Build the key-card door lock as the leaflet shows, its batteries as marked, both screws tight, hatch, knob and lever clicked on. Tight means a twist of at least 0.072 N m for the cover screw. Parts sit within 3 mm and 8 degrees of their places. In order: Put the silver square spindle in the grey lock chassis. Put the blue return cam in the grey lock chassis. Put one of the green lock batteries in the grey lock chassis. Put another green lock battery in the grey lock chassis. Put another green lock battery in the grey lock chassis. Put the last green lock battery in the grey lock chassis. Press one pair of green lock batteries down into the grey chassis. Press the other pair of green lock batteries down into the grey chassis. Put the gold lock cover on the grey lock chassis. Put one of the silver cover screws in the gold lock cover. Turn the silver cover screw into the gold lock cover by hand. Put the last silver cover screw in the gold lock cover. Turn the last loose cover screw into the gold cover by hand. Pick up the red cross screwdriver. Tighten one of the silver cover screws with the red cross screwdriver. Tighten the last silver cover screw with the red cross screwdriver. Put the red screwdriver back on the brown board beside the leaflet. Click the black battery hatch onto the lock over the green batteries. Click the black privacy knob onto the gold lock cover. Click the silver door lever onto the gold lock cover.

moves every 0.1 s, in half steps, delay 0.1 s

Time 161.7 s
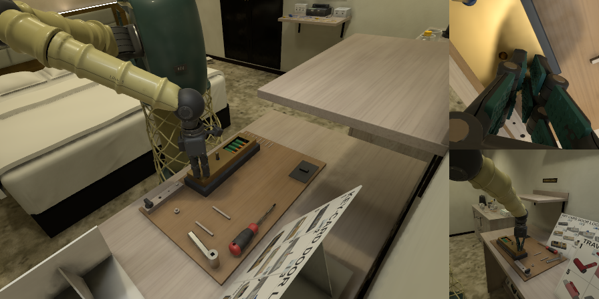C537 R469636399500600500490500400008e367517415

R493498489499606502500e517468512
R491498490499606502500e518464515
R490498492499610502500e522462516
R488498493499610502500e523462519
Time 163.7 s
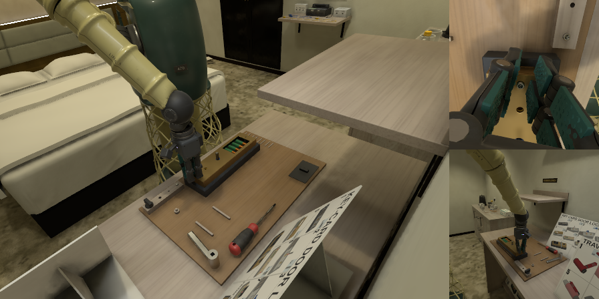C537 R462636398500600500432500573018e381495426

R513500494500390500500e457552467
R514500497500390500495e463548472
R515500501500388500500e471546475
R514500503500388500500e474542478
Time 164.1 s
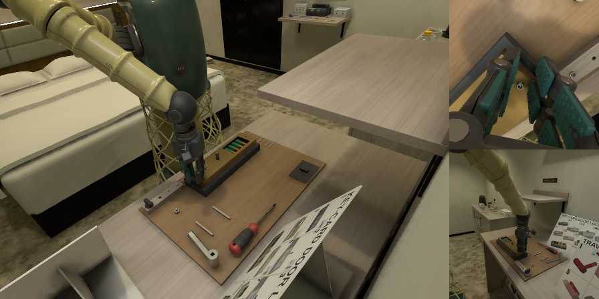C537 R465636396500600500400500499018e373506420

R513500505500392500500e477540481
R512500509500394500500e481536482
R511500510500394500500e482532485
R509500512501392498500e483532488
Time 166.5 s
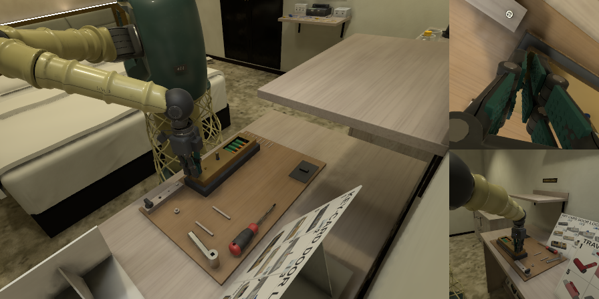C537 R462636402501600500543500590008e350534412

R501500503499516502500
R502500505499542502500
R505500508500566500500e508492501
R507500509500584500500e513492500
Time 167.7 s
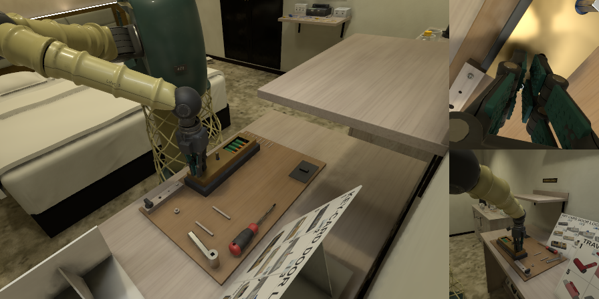C537 R468636403500600500583500444008e361525413

R508500490498606499500e519478507
R507500488498606499500e521476507
R505500487500606500500e521474507
R501500485500606500500e518474509
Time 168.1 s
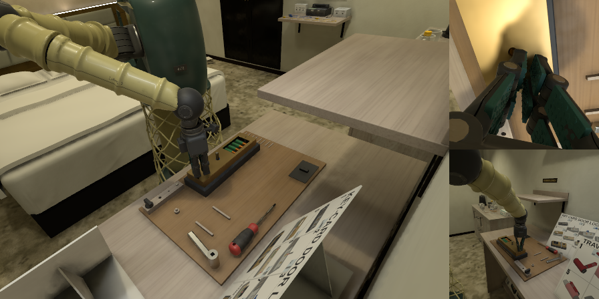C537 R469636400500600500518500402008e365520414

R498500487497606501500e517472511
R496500488497606501500e517470511
R493500489500606500500e517468512
R491500490500606500500e518466515
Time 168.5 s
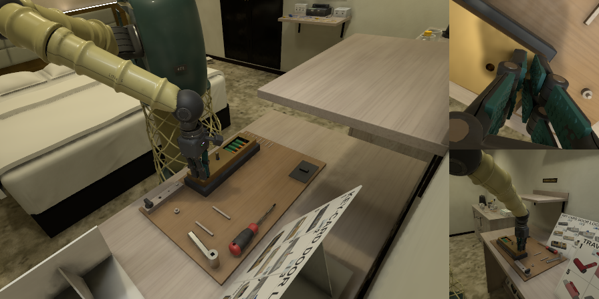C537 R468636398500600500441501419008e368514416

R488500491499608502500e520466516
R487498495499608502500e523460519
R486498497499610502500e524456522
R487498500499610502500e532454524
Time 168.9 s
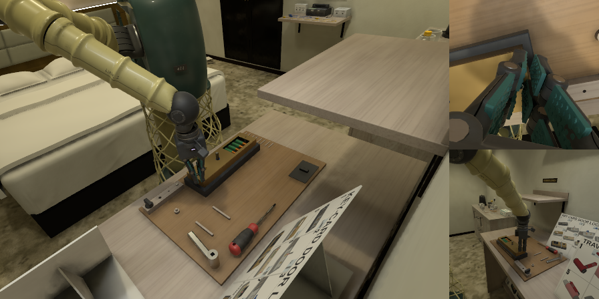C537 R465636396501600501401501489008e372506420

R488498504499610504500e537452526
R489498507499610502500e542450530
R489498507501602503500e542452530
R493498508501582503500e539462527
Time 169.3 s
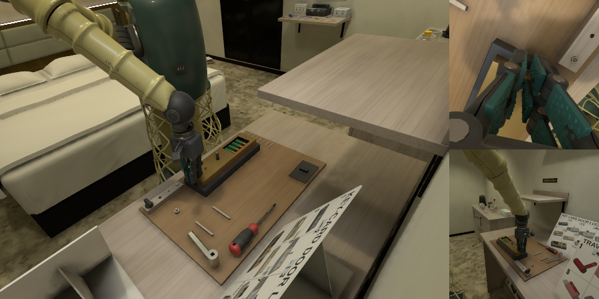C537 R463636398501600500425501566008e380496426

R496498505499556502514e529474519
R497498503500528500510
hold
hold
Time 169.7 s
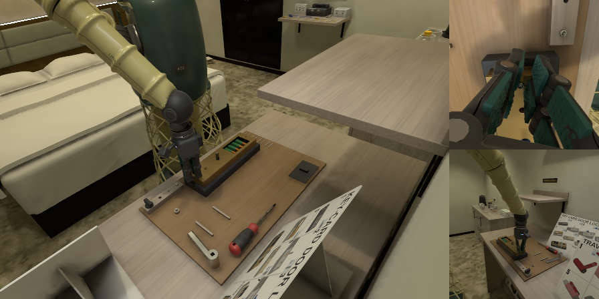C537 R462636399501600500453500588018e383492429

hold
hold
R503500497499476502500
R506500496500448500503
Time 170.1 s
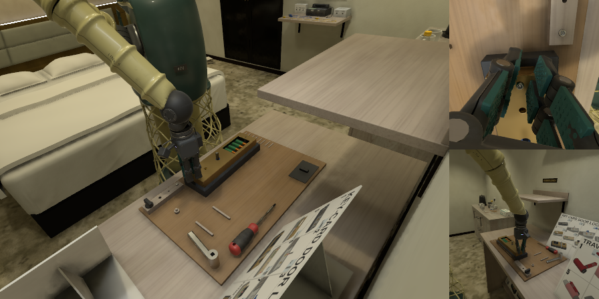C537 R462636399500600500450500587018e383493428

R506502494500422500500e463538474
R509500493500402500496e458548468
R513500494500392500500e462550469
R515500495500390500500e467548473
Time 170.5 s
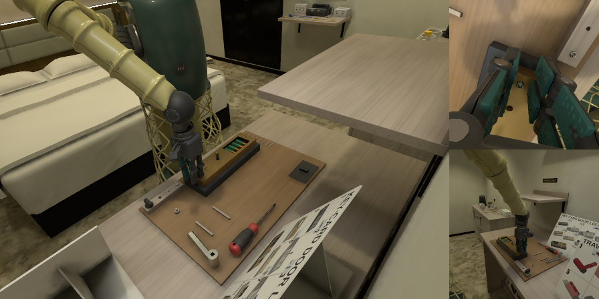C537 R464636397500600500408500540016e375502422

R515500499500390500500e472544477
R514500503500392500500e478540479
R513500505500392500500e481538482
R512500509500390500500e480536484
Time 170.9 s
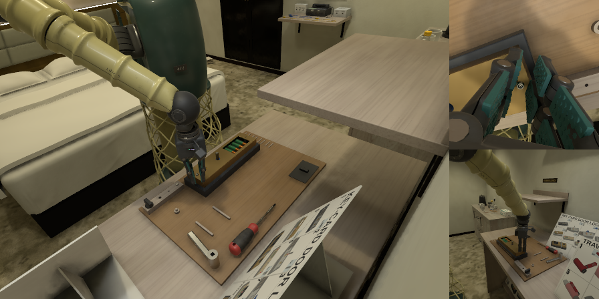C537 R467636396499600500409500459016e370511417

R511500510500392500500e482534485
R509500512501390498500e483530488
R506500513500390500500e483528489
R503500516500392500500e483528489
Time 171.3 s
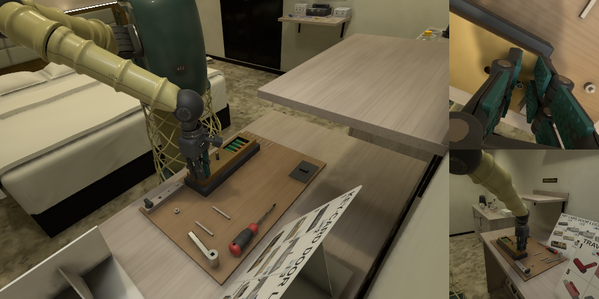C537 R469636398500600500469500405017e366518415

R499500515500392500500e482526491
R497500514500394500500e481524493
R495500513500396500500e479524494
R493500512500396500500e479522494
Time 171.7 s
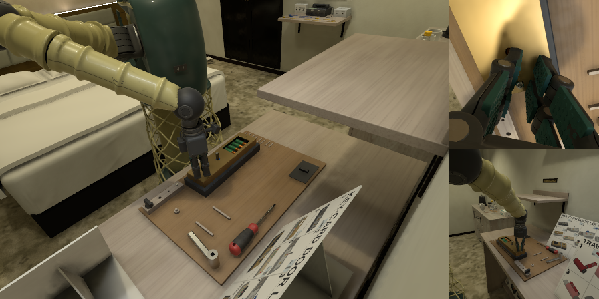C537 R469635401500600500548500412016e362524413

R492500510500396500500e479522494
R489500507500396500500e478520496
R488502504500396500500e475520497
R488500504500398500500e477520498
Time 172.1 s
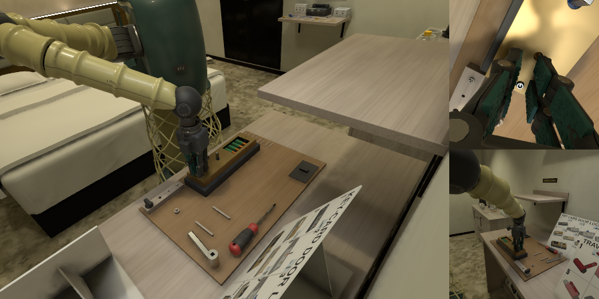C537 R467636404500600500596500473016e357528412

R487500500500400500500e477518498
R489500496500400500500e482518498
R489500496500400500500e484518498
R491500497500406500500e484518498
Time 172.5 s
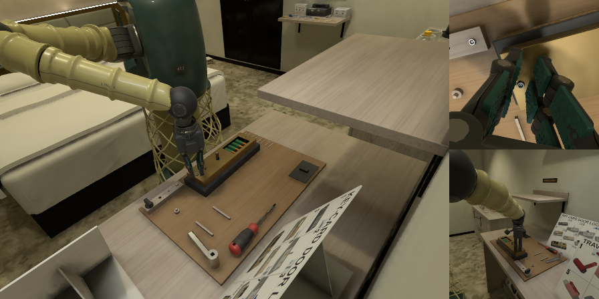C537 R464636404500600500588500547016e352532412

R494500494500422500500e490514498
R496500494500444500484e494506500
R499500497500470500500
hold
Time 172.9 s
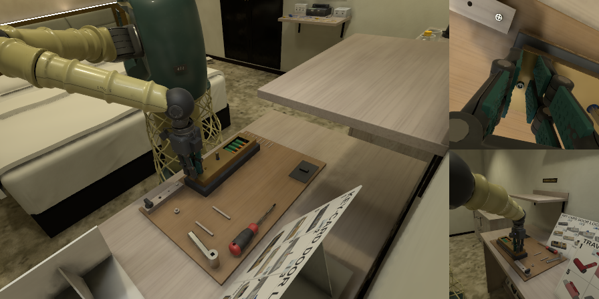C537 R463636403501600500553500585008e351534412

hold
R501500503500508500500
R502500505500530500500e504498499
R504500506500554500500
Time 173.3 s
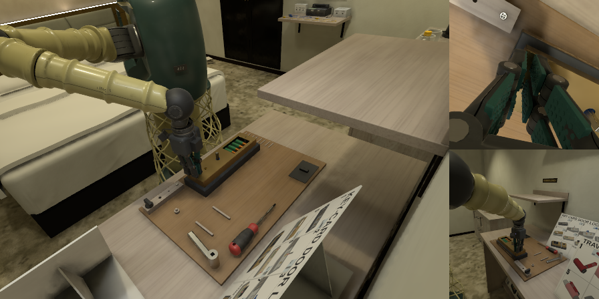C537 R463636403501600500556500583008e351534412

R508500507500578500500e513490500
R512500509502594501500e519488500
R512500507502598501500e521484501
R513500505500600500500e521484501
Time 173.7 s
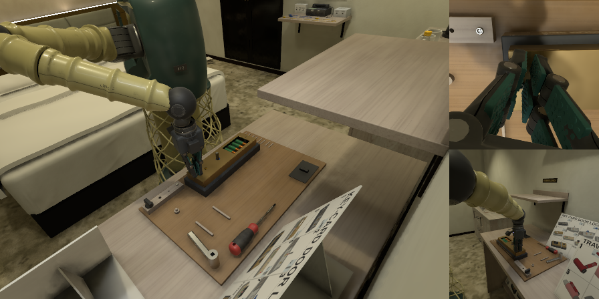C537 R465636404500600500594500535008e355530412

R515500501500600500500e521484501
R513500498500602500500e518482502
R514500497501604498500e520482503
R513500494498604499500e520482503
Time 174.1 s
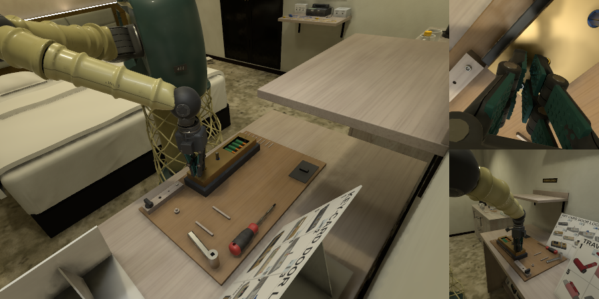C537 R468636403500600500591500460008e359526412

R511500493498604499500e519480505
R508500490500604500500e517476506
R506498489500604500500e519476507
R504498489500606500500e517476506
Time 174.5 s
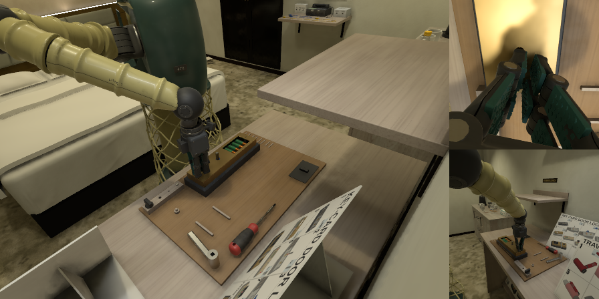C537 R469636401500600500536500407008e364522413

R502498488498608499500e516474508
R498498487497608501500e517470511
R496500488499610502500e519470511
R493498489500610500500e517468512
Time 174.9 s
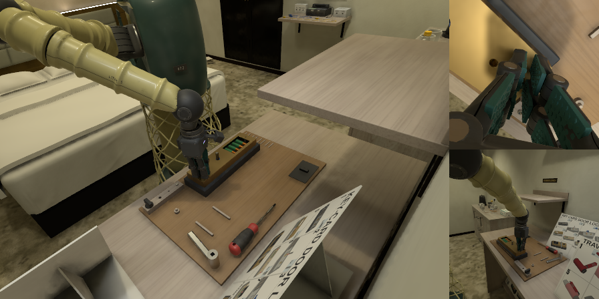C537 R469636398500600500456500410008e367516415

R491498490498608499500e514464516
R489498494499608502500e519462518
R487498495499610502500e523460519
R488498498499608502500e525458520
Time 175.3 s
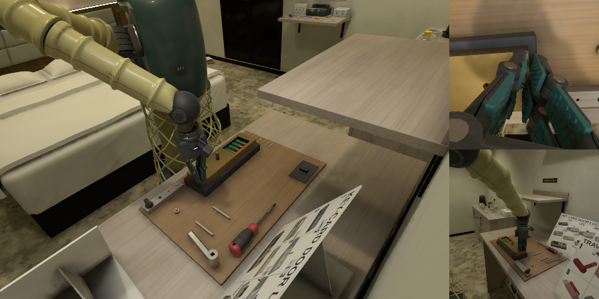C537 R466636396501600500404501472008e370509419

R487498502499608502500e528456523
R488498504499610502500e531454526
R489498507501610503500e538452529
R491498507502600501500e539454527
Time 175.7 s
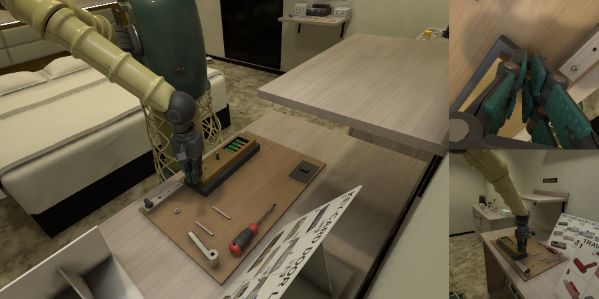C537 R463636397500600500415500552008e377499424

R493498508500580500500e534462525
R496498505499554502514e525476518
R499498502499524502510
hold
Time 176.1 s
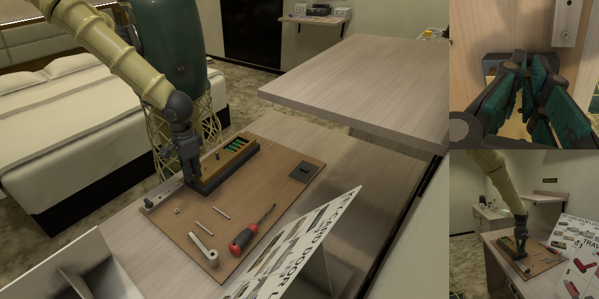C537 R462636399500600500452500588020e382493428

hold
hold
hold
R493486502500494500500
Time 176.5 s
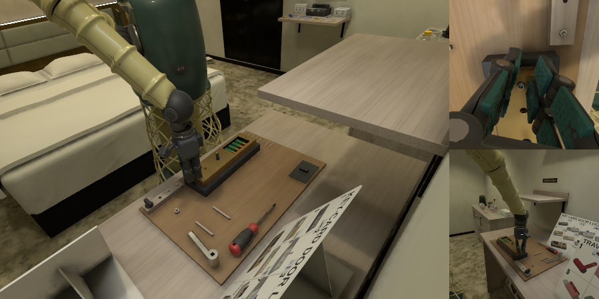C537 R462636399500600500452500588018e382493428

R481472500500486500500
R458476498500468500500
R438492495500450500505e416516491
R432520493502446501500
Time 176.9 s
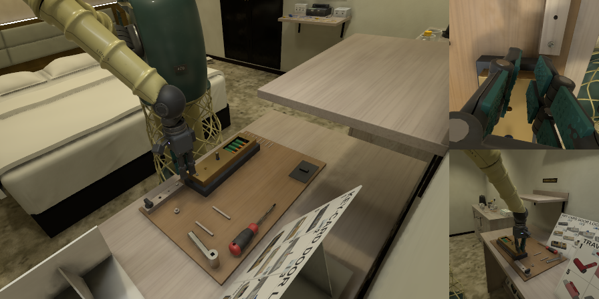C537 R453631398500600500433500574020e370493428

R441544493502454501500
R467550498500472500497
R489542500500488500500e499524485
R499524502e504516489
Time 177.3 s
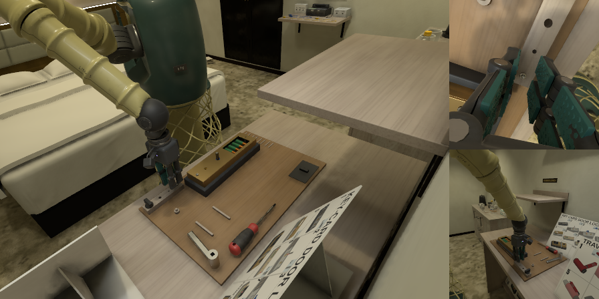C537 R445641397500600500418500557020e363500424

R500508500e503506497
Re502500501
hold
hold
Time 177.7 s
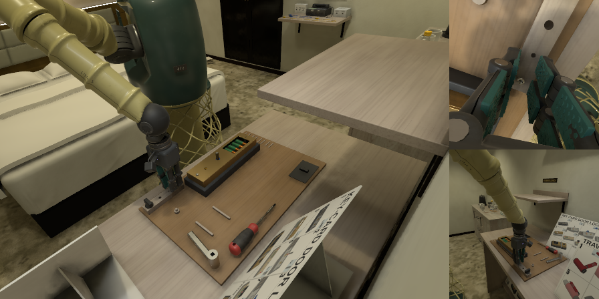C537 R445642397500600501418500557020e364501424

hold
R500512500
R499520502
R501516503
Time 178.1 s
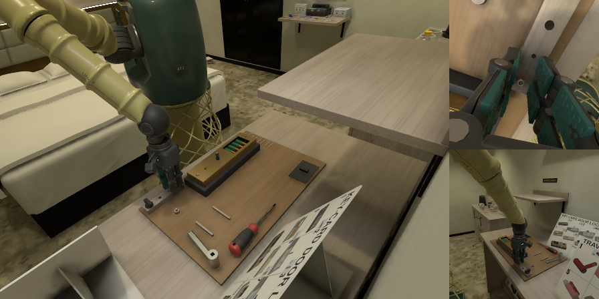C537 R445645397500600501418500557020e365501423

hold
hold
R500500500500500500480
hold
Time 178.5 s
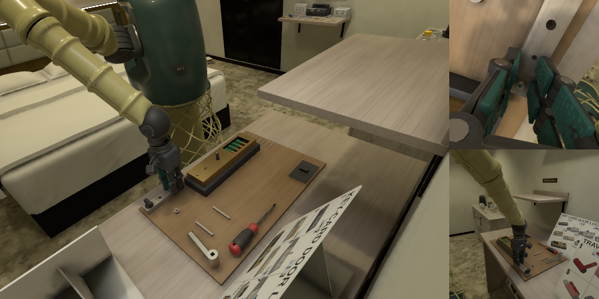C537 R445645397500600500418500557017e365502423

hold
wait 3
R500498500
R500484500
R499472502e486488510
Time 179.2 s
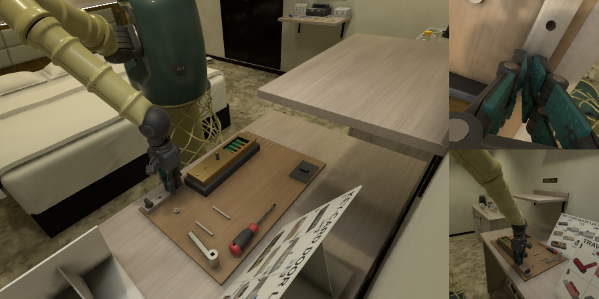C537 R445644397500600501418500557008e365501424

R499478502e487492506
Re496498501
hold
hold
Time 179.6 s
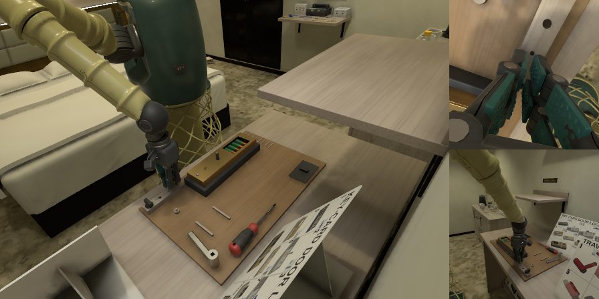C537 R445641397500600501418500557008e363500424

R501472503500498500500
R505444504498494499500e476478519
R509430510500482500500e469478521
R512430513500468500500e470484517
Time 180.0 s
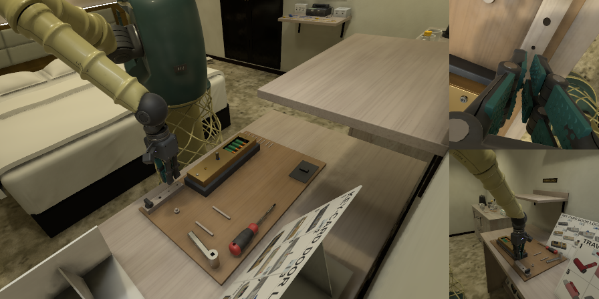C537 R445632398500600500414500551008e359496428

R516446514500460500500e477492511
R518464515500458500500e489500502
R519480518501456503500e495508496
R519488518502454501500
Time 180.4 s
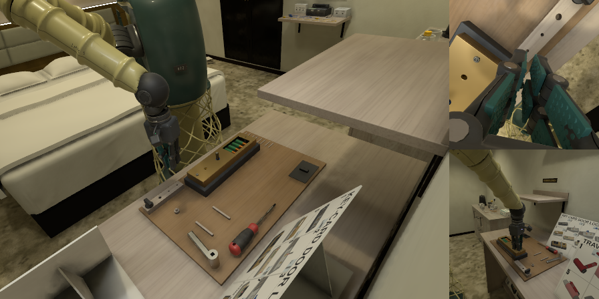C537 R449622401500600500402500522008e355495429

R519496518500454500500
R519498518500456500500
R519500518500456500500e500514489
R519500518500456500500e498518489
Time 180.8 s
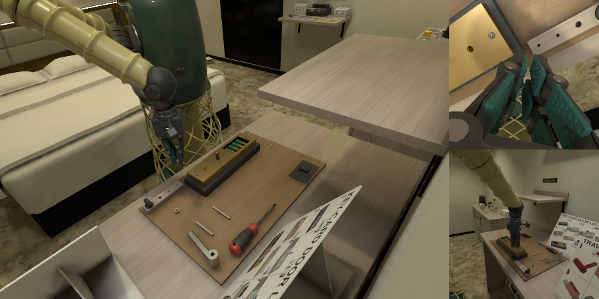C537 R453622405500600500401500487008e356498427

R517500517500456500500e502516490
R517498517501456498500
R519498518501454498500
R519500518500454500500
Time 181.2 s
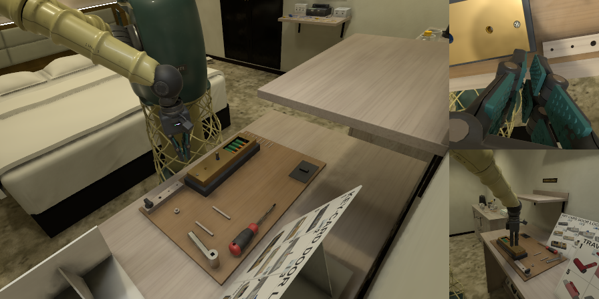C537 R457622408500600500411500455008e356501425

R520500516500456500500e509516488
R520500516500456500500e506516489
R517500517500456500500e508514490
R519500518500456500500e508512490
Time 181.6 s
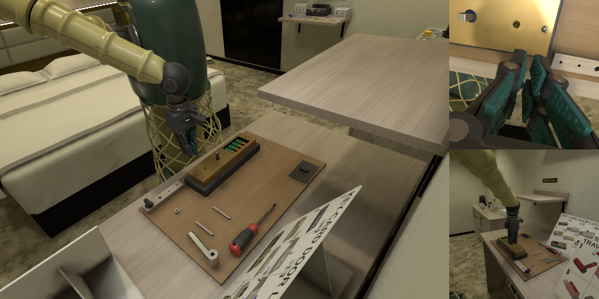C537 R461622412500600500431500427008e358503423

R519498518500456500500e510512491
R519500518500456500500e509512493
R517500517500456500500e509512493
R517500517500454500500e509512493
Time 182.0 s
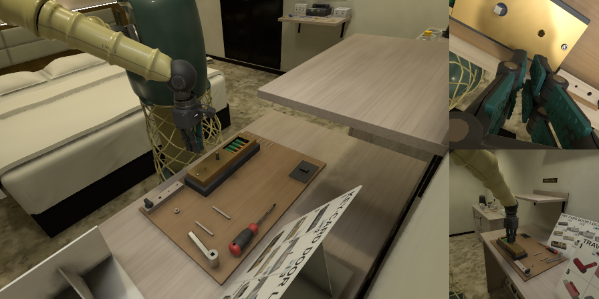C537 R466622415500600500460500408008e361506421

R519500518500454500500e510512491
R519500518500456500500
R519500518500456500500
R519500518501456498500
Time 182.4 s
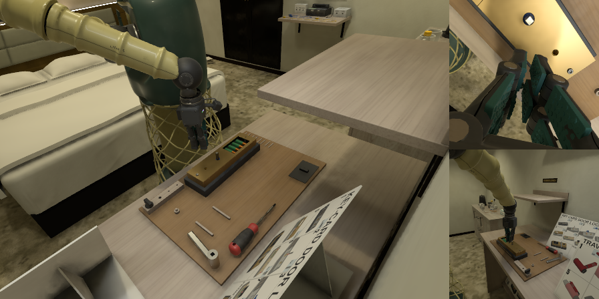C537 R470622419500600500493500400008e364508420

R519500518501456498500e507514492
R518500515500456500500e510516491
R518500515500454500500e513514492
R518500515500458500500e513510494
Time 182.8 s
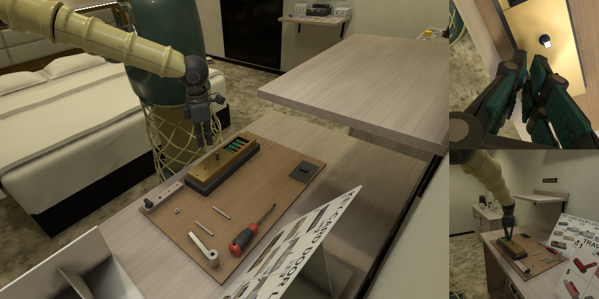C537 R474622422500600500528500404008e366511418

R511500510500476500500e506506496
R503500503500492500500
hold
hold
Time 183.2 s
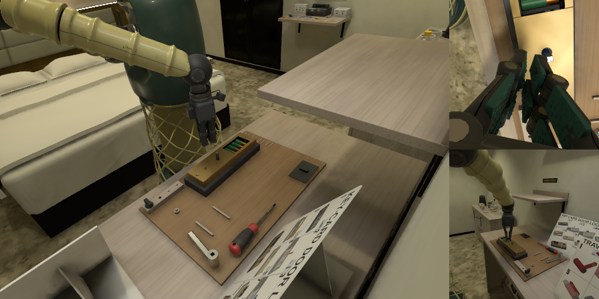C537 R475622424500600500538500408008e367512418

R509498510500482500500
R515498516500462500500
R519500518500454500500e515512493
R521500518500454500500e516516491
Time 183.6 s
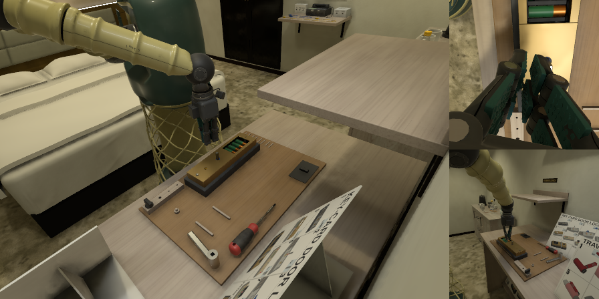C537 R478622426500600500559500419008e369513417

R519500518500456500500e515514493
R517500517500456500500e515512495
R517500517500456500500e515510495
R519500518500456500500e517510493
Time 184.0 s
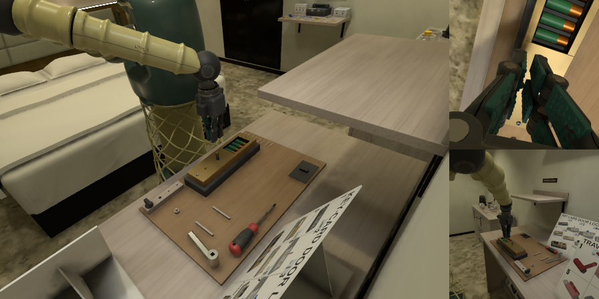C537 R482622430500600500582500443008e373515415

R519500518500456500500e517512493
R519500518500456500500e517512495
R517500517501456498500e514510497
R517498517501456498500e514508497
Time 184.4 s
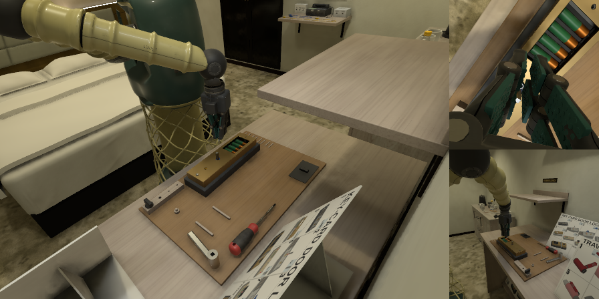C537 R487622434500600500597500474008e377518414

R517500517500454500500e519514494
R520502516500454500500
R522500516500456500500
R520498516500456500500
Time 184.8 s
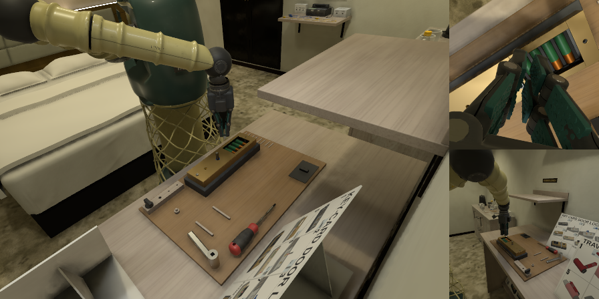C537 R491622438500600500600500508008e381520413

R519500518500456500500e517514495
R517500517500456500500e517514495
R518500515500456500500e517512495
R519498518501454498500e518512496
